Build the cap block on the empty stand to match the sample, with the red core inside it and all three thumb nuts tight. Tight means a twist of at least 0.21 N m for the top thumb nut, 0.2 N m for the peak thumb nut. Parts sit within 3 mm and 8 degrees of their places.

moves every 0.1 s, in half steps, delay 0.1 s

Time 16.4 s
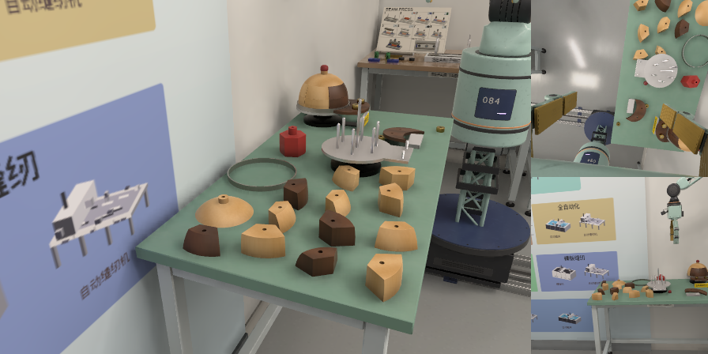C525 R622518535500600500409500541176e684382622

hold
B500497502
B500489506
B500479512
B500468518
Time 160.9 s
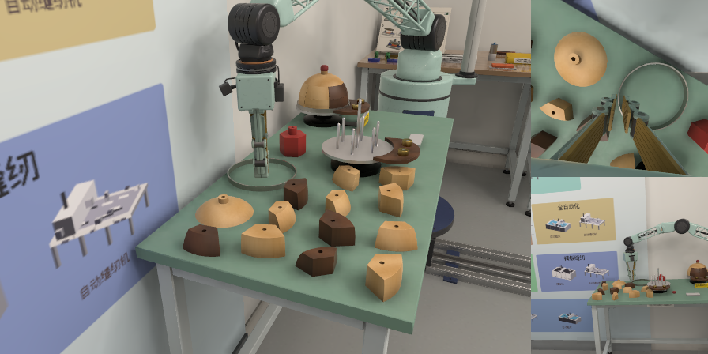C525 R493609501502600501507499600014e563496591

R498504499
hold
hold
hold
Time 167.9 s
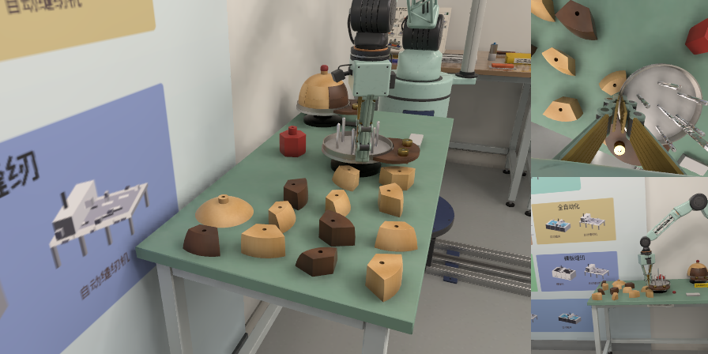C525 R558605512500600503508497600003e601453597

R500502500501500498510
R500502500501500498508
hold
hold
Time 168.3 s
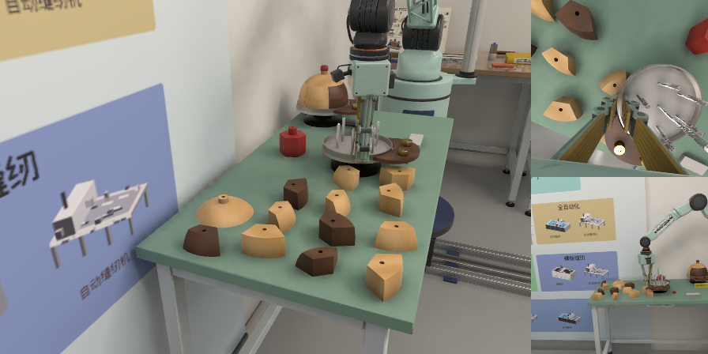C525 R558605512501600503507497600015e601453597

R500500500
R498484499
R497468495498502499500
R490454475494510498500
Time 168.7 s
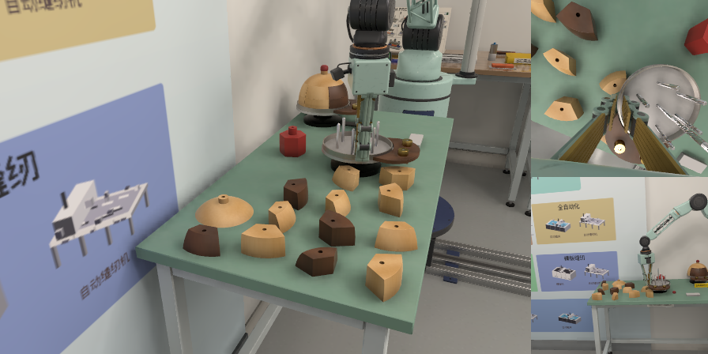C525 R558602512501600503508497600014e601453597

R480454450491520495540
R468472424488532489540
R460494403483540486540
R456512392480542483540
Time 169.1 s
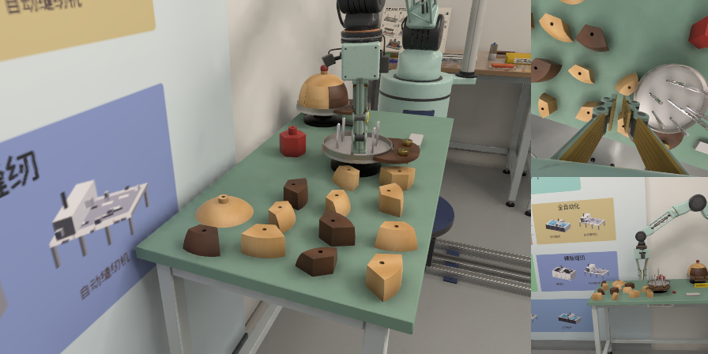C525 R553594499506600495526503596019e598455597

R456512392479542482540
R453512393479542482531
R456512392480542480500
R456512390479542479500
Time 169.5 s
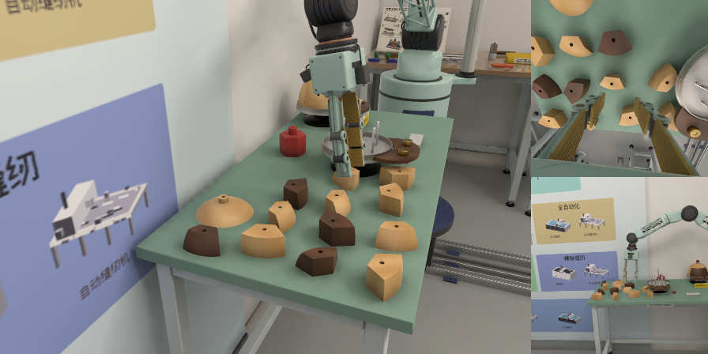C525 R543596476515597482556507583071e587472589

R456514392480540477500
R458514397480538477500
R461518405482536479500
R473520434483526483500
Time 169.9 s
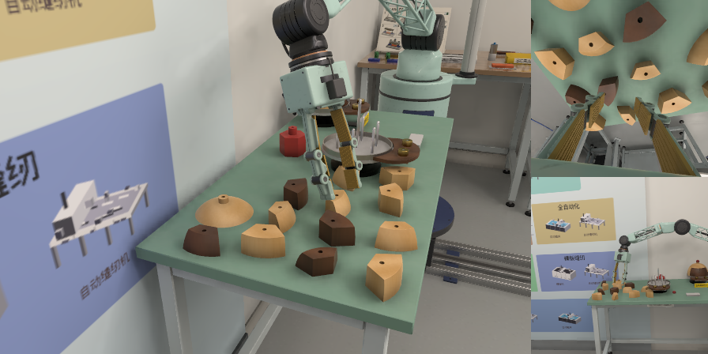C525 R534599454523592468578502562071e577496581

R483518459488514489500
R492508479491506495500
hold
R501500498
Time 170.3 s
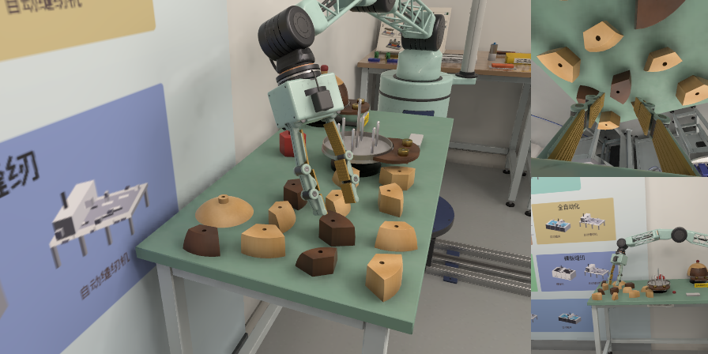C525 R531602447526589462584499555071e572511578

hold
hold
hold
R500512500
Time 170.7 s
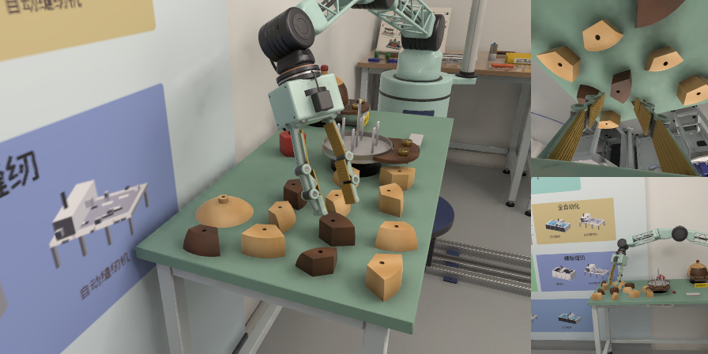C525 R531602446526588460584500554071e572509578

R500528500500502500500
R500544500
R502548501
R500540500
